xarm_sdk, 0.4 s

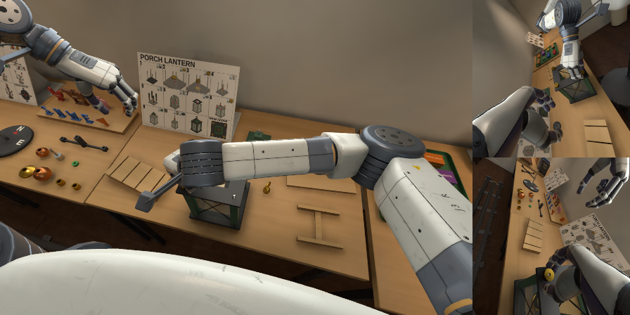R 330 203 984, 0 -1 -100, 57 82 -1, 25, tips 14 27 124, 23 68 124, 6 66 124, -10 41 58, -22 40 53. L 426 392 1108, 0 0 -100, -25 97 0, 44, tips 15 -17 124, 24 -77 125, 6 -76 125, -10 -40 66, -21 -39 59. Base. Head 14 55. Camera 121 15 1455, 56 14 -82, 24 -97 0
right.set_servo_cartesian([329.9, 202.5, 983.9, -179.6, 0.3, 145.2])
right.set_gripper_position(225)
right.move_thumb(14.2, 26.6, 123.6)
right.move_index(23.4, 67.9, 124.4)
right.move_middle(5.8, 66.1, 124.3)
right.move_ring(-9.6, 40.9, 58.3)
right.move_little(-21.7, 39.8, 52.9)
left.set_servo_cartesian([425.7, 392.4, 1107.5, 179.9, 0.0, -165.6])
left.set_gripper_position(388)
left.move_thumb(15.0, -17.4, 124.1)
left.move_index(23.7, -76.5, 125.1)
left.move_middle(5.9, -75.9, 125.0)
left.move_ring(-9.5, -40.3, 65.6)
left.move_little(-21.5, -39.3, 59.2)
base.move(0.0, 0.0, 0.0)
head.move(13.7, 55.1)

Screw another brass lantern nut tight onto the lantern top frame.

right.set_servo_cartesian([330.2, 203.7, 984.7, -179.5, 0.0, 190.2])
right.set_gripper_position(257)
right.move_thumb(15.2, 24.5, 124.6)
right.move_index(23.4, 68.9, 125.4)
right.move_middle(5.8, 69.1, 125.3)
right.move_ring(-9.5, 40.6, 63.6)
right.move_little(-20.7, 37.7, 56.1)
left.set_servo_cartesian([425.3, 393.6, 1107.0, 179.9, 0.0, -165.6])
left.set_gripper_position(387)
left.move_thumb(15.1, -17.1, 124.1)
left.move_index(23.6, -76.7, 125.1)
left.move_middle(5.8, -75.9, 124.9)
left.move_ring(-9.6, -40.4, 65.3)
left.move_little(-21.3, -39.6, 58.8)
base.move(0.0, 0.1, 0.0)
